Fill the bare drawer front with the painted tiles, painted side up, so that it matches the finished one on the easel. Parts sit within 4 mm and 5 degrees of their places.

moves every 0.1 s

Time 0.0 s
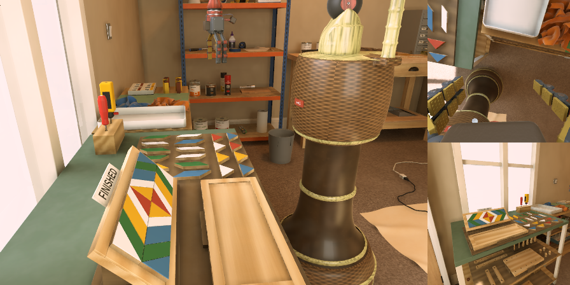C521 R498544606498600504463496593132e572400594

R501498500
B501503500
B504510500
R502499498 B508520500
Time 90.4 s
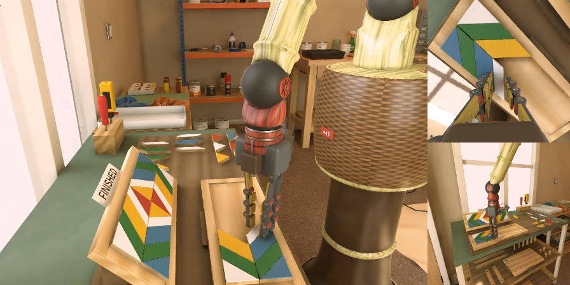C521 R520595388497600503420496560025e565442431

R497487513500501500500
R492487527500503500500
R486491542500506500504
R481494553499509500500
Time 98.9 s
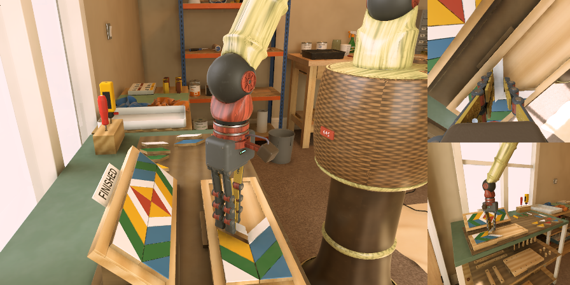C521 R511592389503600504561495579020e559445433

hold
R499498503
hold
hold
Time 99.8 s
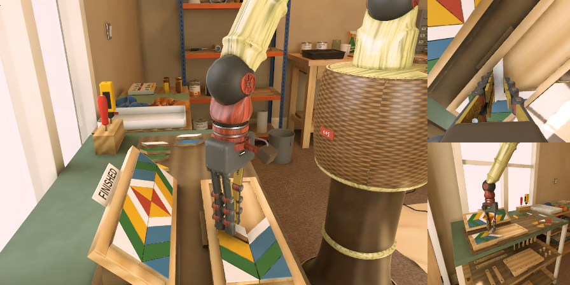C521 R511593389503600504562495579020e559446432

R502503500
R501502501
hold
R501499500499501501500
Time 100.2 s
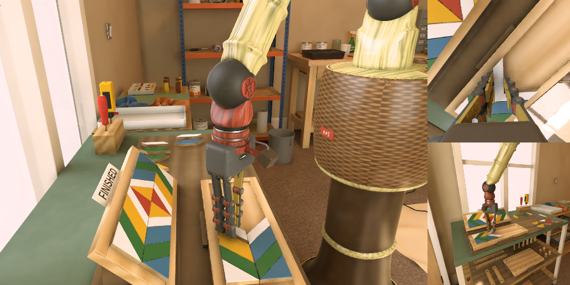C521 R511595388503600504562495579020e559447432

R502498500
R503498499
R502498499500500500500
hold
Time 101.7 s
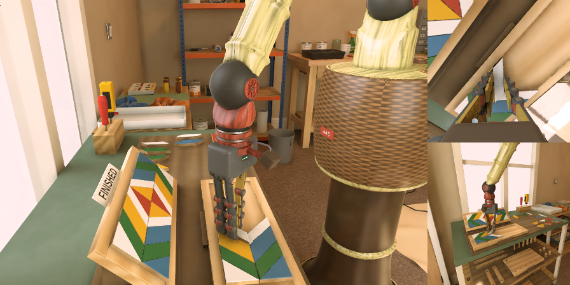C521 R512595388502600504562496578020e559447431

hold
R500498502
R500498502
hold
hold
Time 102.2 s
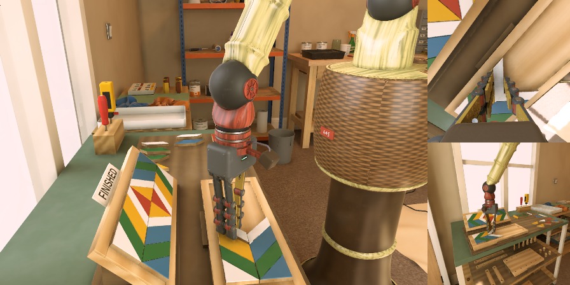C521 R512595388502600504562496578020e559447432

hold
hold
hold
R502498501
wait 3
R501498502500500500515
R500498502500500500505
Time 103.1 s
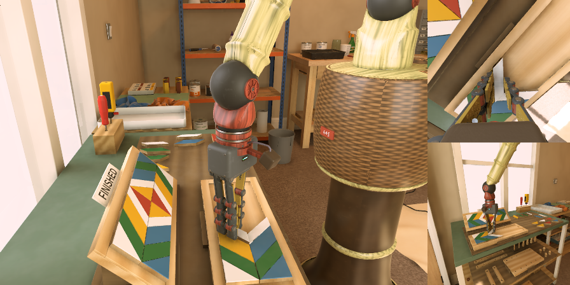C521 R512595388502600504562496578020e559447432

hold
hold
R501498501
hold
hold
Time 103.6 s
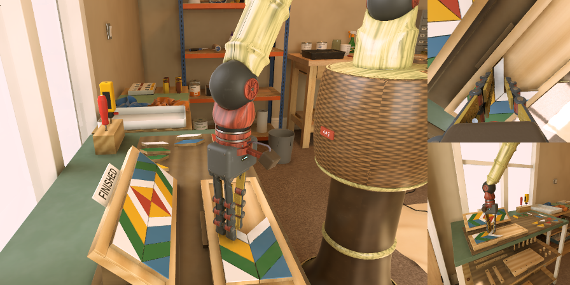C521 R512595388502600504562496578025e559447432

R501494504
R501489508
R500486520500502500500
R500488534500504500520
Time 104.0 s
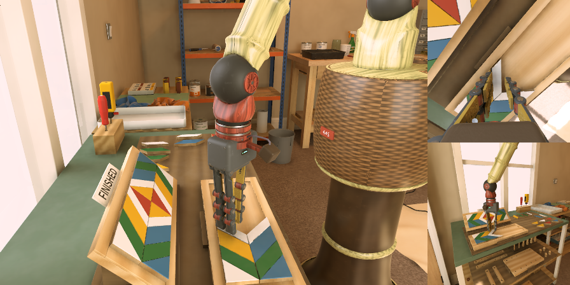C521 R512592391502600504563496578025e559443434

R499491548500507500500
R498494555500509499500
R498496558500510499500
R498498559500510500500
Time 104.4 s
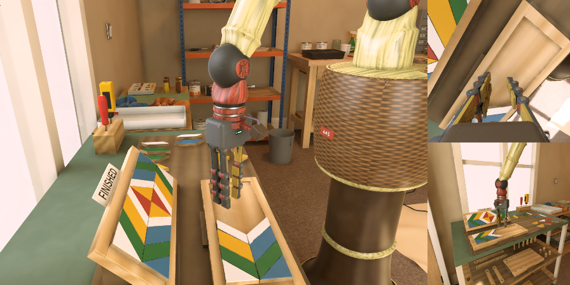C521 R511590411503600503571496570036e557437445

R499498559501510500500
R499499560501510500500
R499500559501510500500
R500500559501510500500
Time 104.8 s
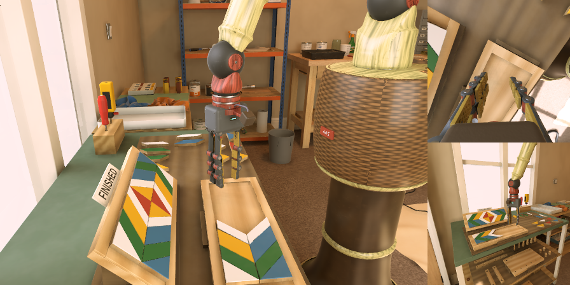C521 R511591435504600502580496559045e554432458

R500499559501510500500
R501499561501510500500
R500499560500511500500
R500499560501510500500
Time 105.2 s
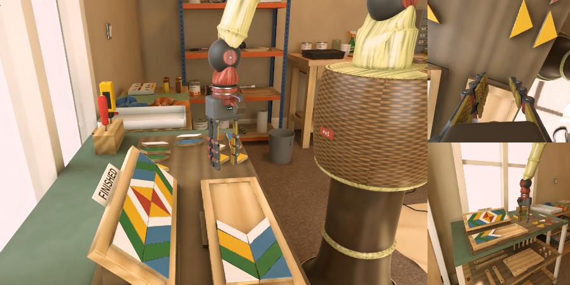C521 R511591458504600501588496547045e552429471

R498498559501510500500
R497497558501510500500
R497497558501510500500
R497498558501510500500
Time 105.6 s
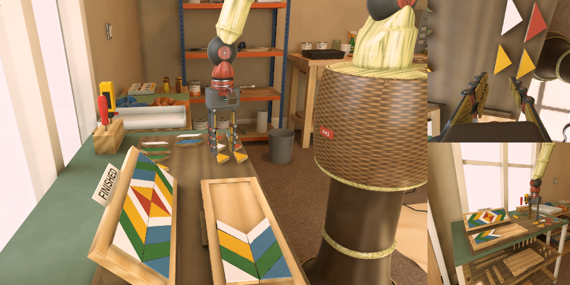C521 R510590481505600501594495534045e550428486

R497500559501510500500
R497503557501511500500
R498506551501511501500
R498509541501510501500
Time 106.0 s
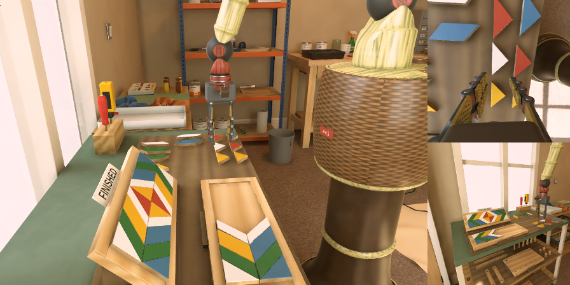C521 R509592503505600500598496520045e549429500

R499509527501507500500
R500508514501504500500
R501504504501502500500
hold
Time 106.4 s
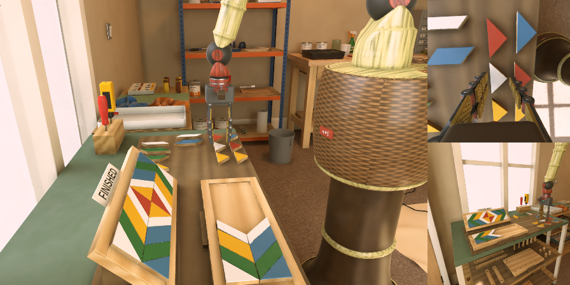C521 R509596510505600500599495513045e547432505

hold
hold
hold
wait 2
R501499498
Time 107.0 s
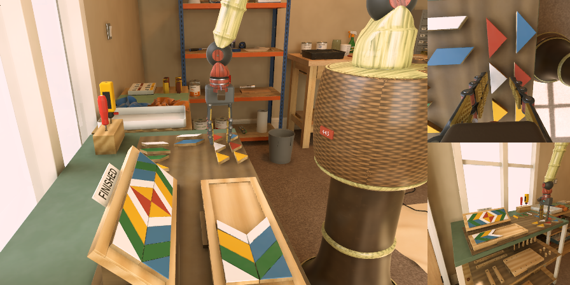C521 R509596510505600500599495513045e547432505

hold
hold
hold
R501503500
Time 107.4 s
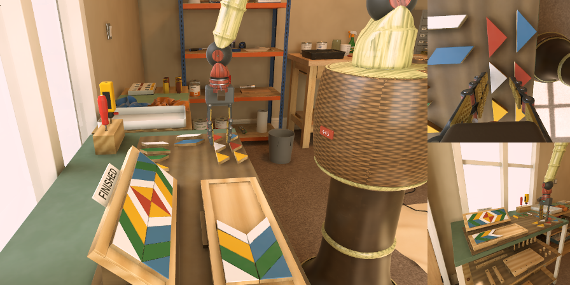C521 R509596510505600500599495513045e547433505

R501507501
R501509501
R500507501
R500504500
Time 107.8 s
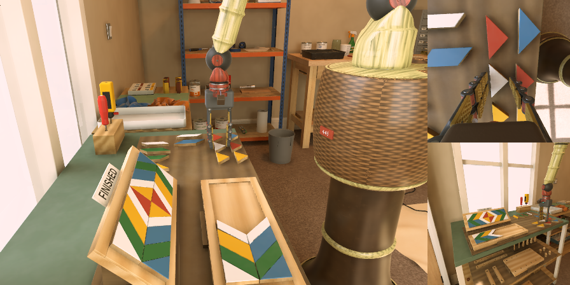C521 R508600510505600500599495513045e545435505

R501502500
hold
hold
R501498499501500500486
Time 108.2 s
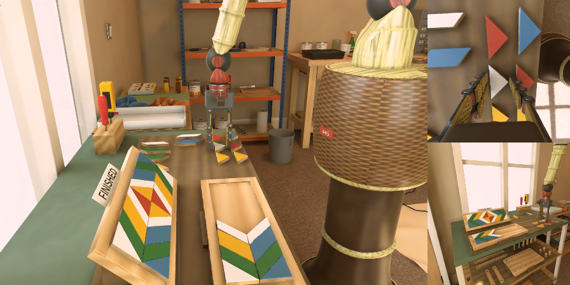C521 R508600510505600500599495513045e545436506

hold
hold
hold
hold
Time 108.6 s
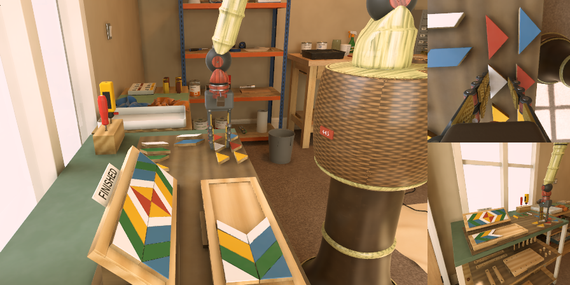C521 R508600510505600501599495513038e544436505

hold
hold
R501498500500500501492
hold
hold
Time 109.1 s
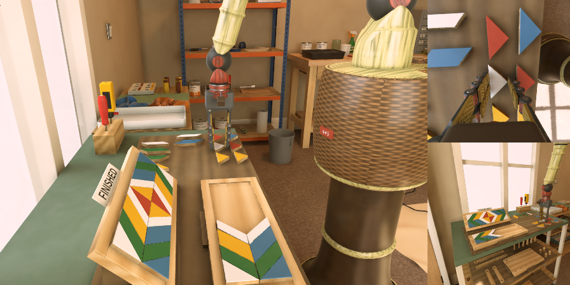C521 R508600510504600501599496513038e545436505

hold
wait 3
R502492498
R503485496
R504476487500497500500
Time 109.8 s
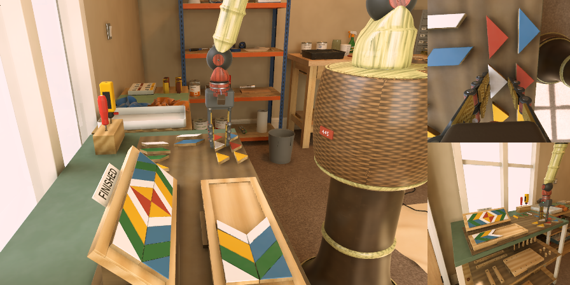C521 R508598510504600501599496513038e546434505

R507472475500493499500
R510477460500488499500
R513487449500485499500
R514496443499484500500
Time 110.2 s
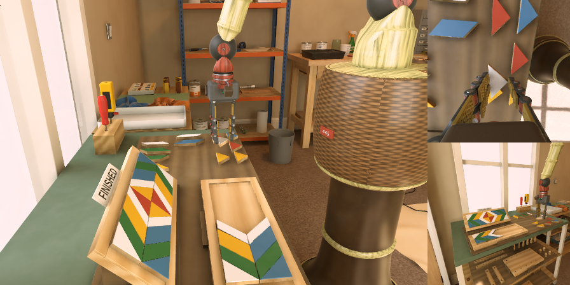C521 R512590496504600502596495527038e551427495

R512498442499484500500
R513498444499484500500
R514498445499484500500
R514498445498483500500
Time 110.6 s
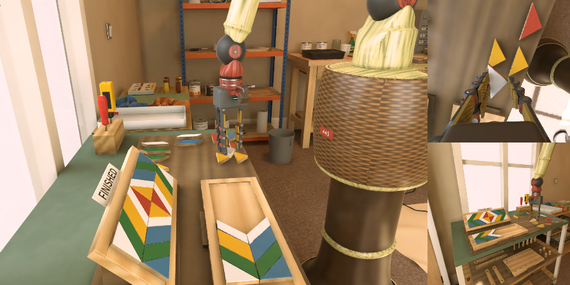C521 R516589474503600503588495547038e554426480

R513499444499483499500
R513499444499484499500
R513501444499484500500
R513502451498484500500
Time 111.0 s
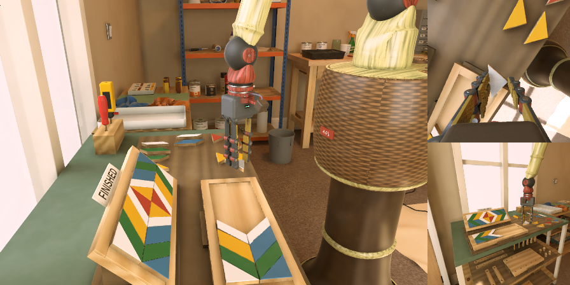C521 R521589452503600504575495566038e558427466

R511503461498484500500
R507503475498488499500
R504504487499492500500
R501503496499496500500
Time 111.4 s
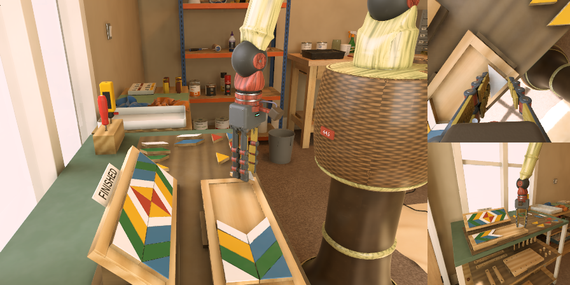C521 R524591440503600504562495578038e560429459

hold
R500498501
R501498501
hold
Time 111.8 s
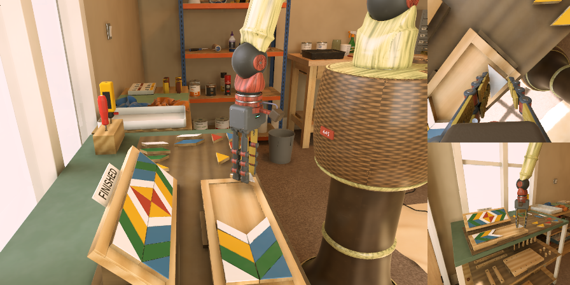C521 R523592440503600503561496579038e559429458

hold
hold
R500498503
hold
hold
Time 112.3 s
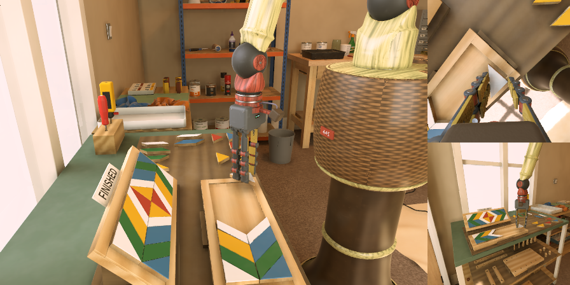C521 R523592440503600503561496579038e559429459

hold
hold
R500500501
R499503501
R499504501
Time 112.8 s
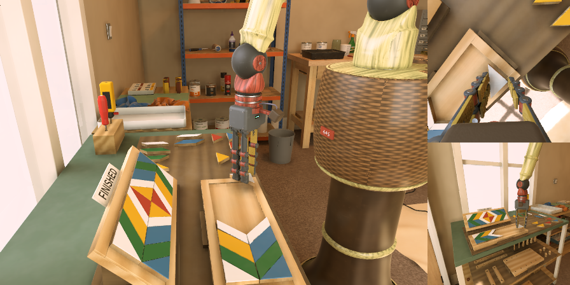C521 R523592440503600503561496579038e559429458

R500504501
R501504501
R501505501
R501505500
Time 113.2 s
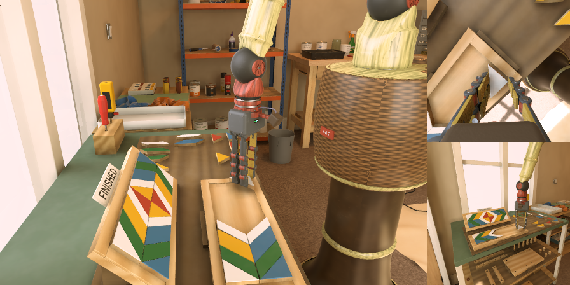C521 R523595440503600503561496579038e558431458

R501505501
R501502502
R502499504
R502498504
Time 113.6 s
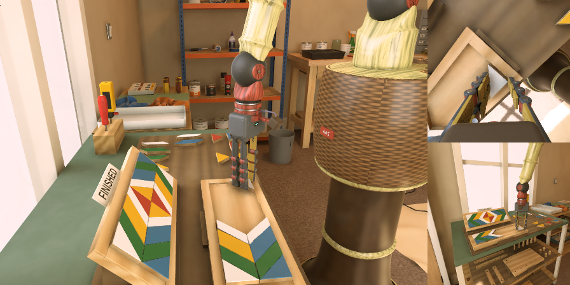C521 R523597441503600503561496579038e557433458

hold
hold
R501498501500500500515
R501498501500500500506
hold
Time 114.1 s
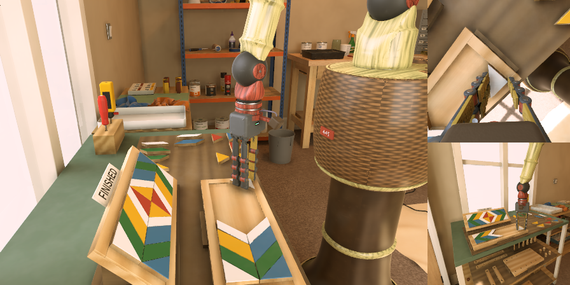C521 R523597441502600503561496579038e557432458

hold
hold
hold
hold
R500496502
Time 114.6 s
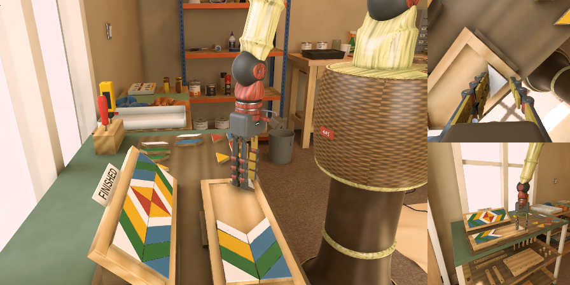C521 R524597441503600503561496579044e557432458

R500491504
R500485513500502500500
R501481527500504500505
R501484542500507500500
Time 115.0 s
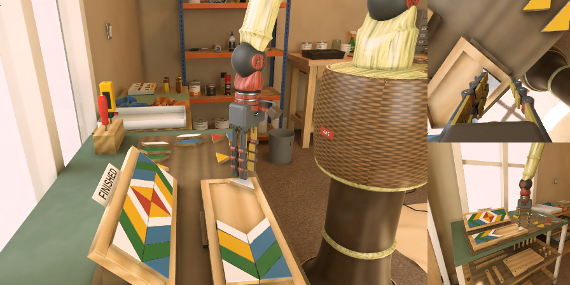C521 R524591448503600503564496577044e559428462

R500490552500510500500
R497496556500512500500
R495499557501513500500
R496500557501513500497
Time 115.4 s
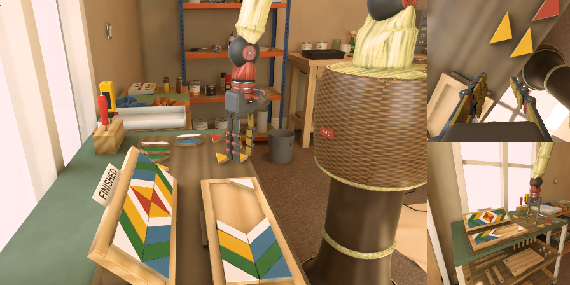C521 R522590469503600502576496565049e557425476

R498500556501513500500
R501500556501513500500
R502499557501513500500
R501499558501513500500
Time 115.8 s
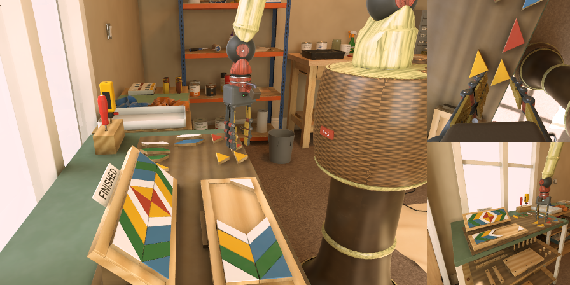C521 R523590491504600501586496550046e555424490

R499499558501513500500
R498500558501512500500
R497500557501512500500
R496500557501513500500
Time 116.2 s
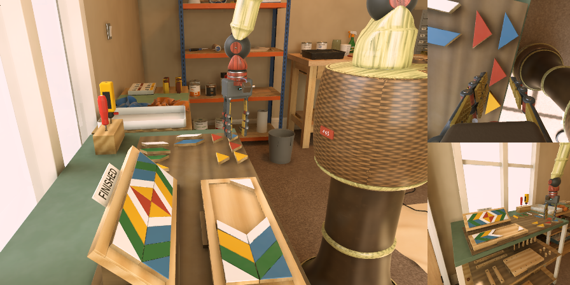C521 R522590514504600500594496535046e555425506

R497500556501513500500
R498504550502513500500
R499508542502513500500
R499510530501510500500
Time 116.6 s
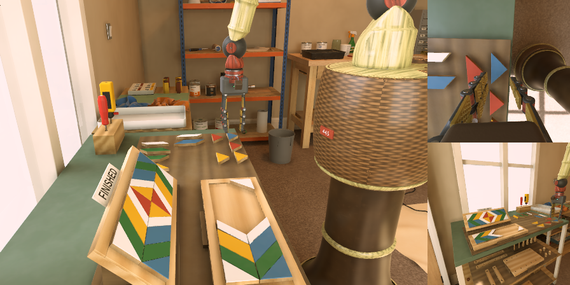C521 R521593532504600500598496517046e554428519

R500510517501507500500
R501507507501504500500
hold
hold
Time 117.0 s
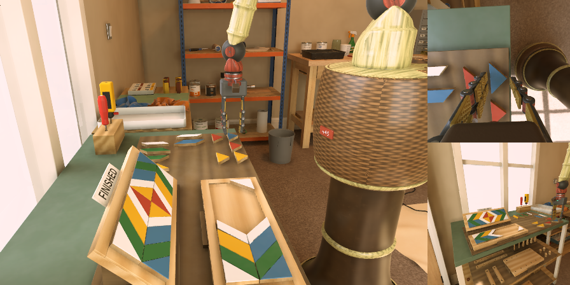C521 R521596535505600500599495512046e553431522

hold
R501499500
hold
hold
R501498499
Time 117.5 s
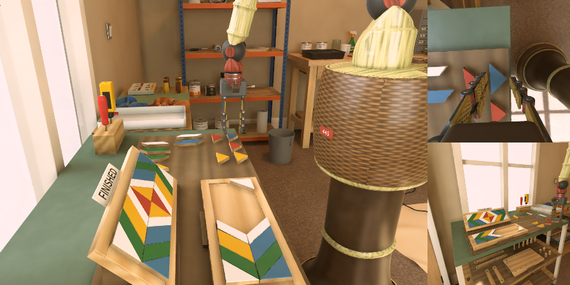C521 R521596536505600500599495512046e553431522

R501498498
hold
hold
hold
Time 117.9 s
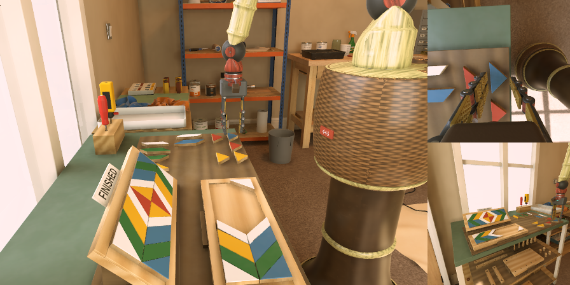C521 R521596535504600500599495512046e553431522

R502503500
R502507500
R502509500
R501507500
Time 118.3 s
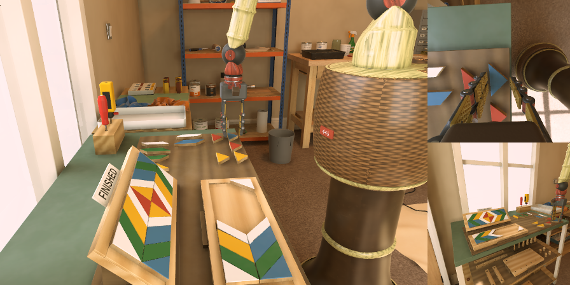C521 R521599535505600500599495512046e552433523

R502505500
R502502500
hold
hold
R501498500500500500485
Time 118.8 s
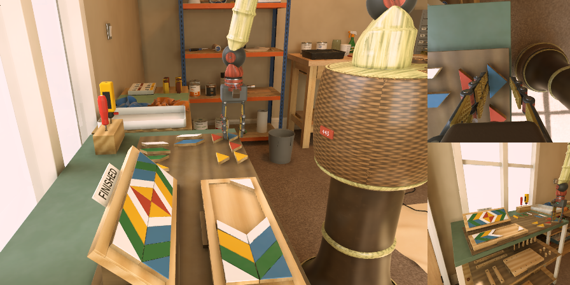C521 R521600535505600500599495512046e551434523

hold
hold
hold
hold
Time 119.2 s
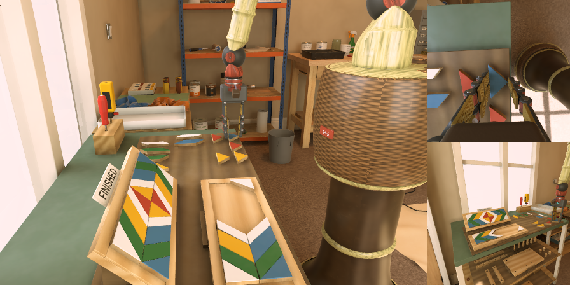C521 R521600536505600500599495512039e551434523

hold
hold
R501499499500500500492
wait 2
R501493499
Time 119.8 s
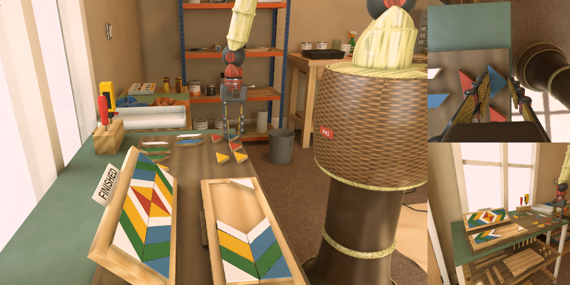C521 R521600536505600500599495512038e551434523

R501486497500499500500
R499477490500493501500
R498473480500486500500
R495477465500477500500
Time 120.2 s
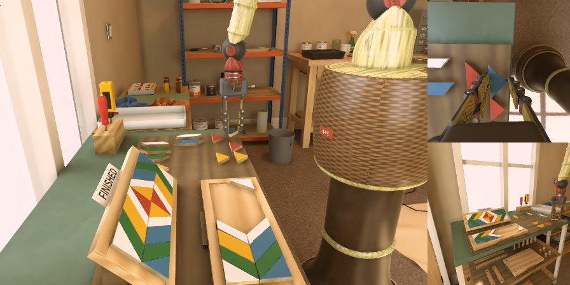C521 R520593532504600501598496521038e554428519

R494486453500470500500
R493495446500466500500
R492498446500466500500
R491498446499466500500
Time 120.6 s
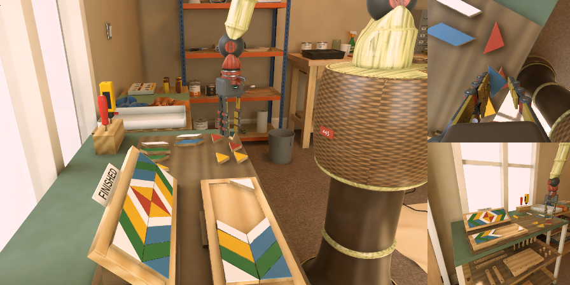C521 R516590514503600504579495561038e553426506

R491498446499466500500
R491497446499465500500
R492498446499466500500
R491498446499466500500
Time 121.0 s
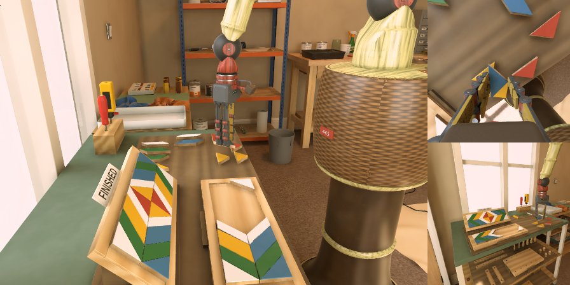C521 R511589493502600505542494591038e552426492

R492499446499466500500
R491500446499465500500
R491500446498466500500
R491500446498466500500
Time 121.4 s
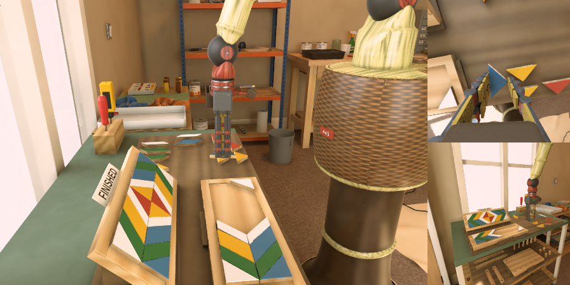C521 R505590471500600506495494600038e551428478

R491499446499466500500
R492499447499465500500
R493500449499465500500
R494501456499466500500
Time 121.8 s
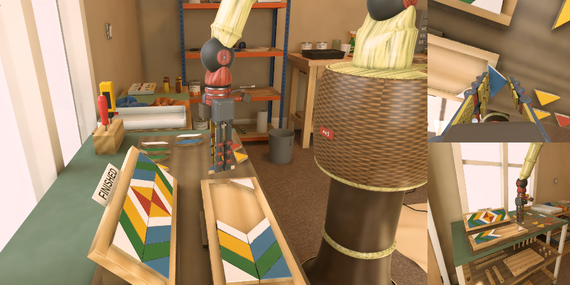C521 R500590449498600505450495586038e551432466

R496503464499468500500
R497504476499475500500
R499504487499484500500
R499502496499492500500
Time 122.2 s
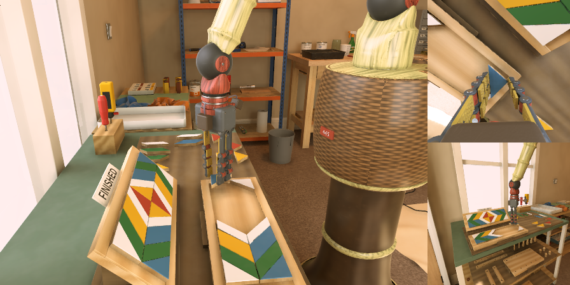C521 R498592436497600503423495563038e551435459

R500500500
hold
hold
hold
hold
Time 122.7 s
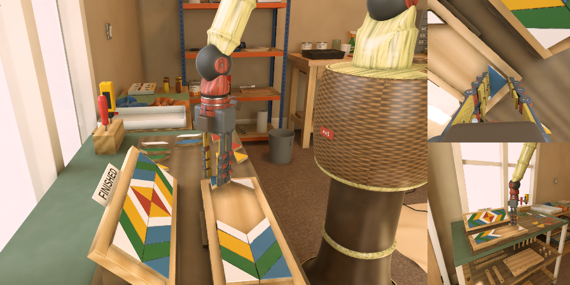C521 R498593435497600503421496561038e551436459

R501498502
hold
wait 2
R500500502
R500502503
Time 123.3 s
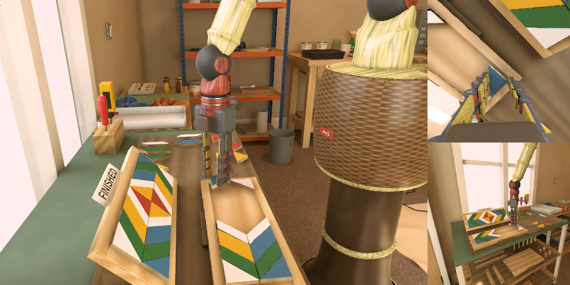C521 R498593436497600503421496561038e551436459

R500503504
R500504503
R500504502
R500504502
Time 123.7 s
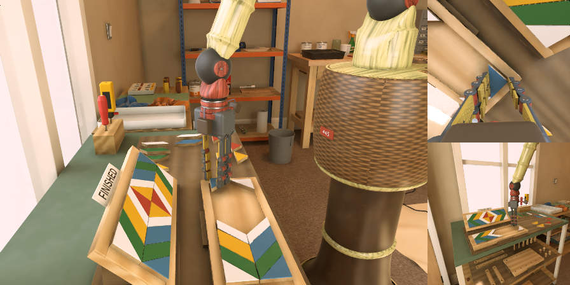C521 R498595437497600503421496561038e550437459

R499503501
R499503502
R499501503
R499500504
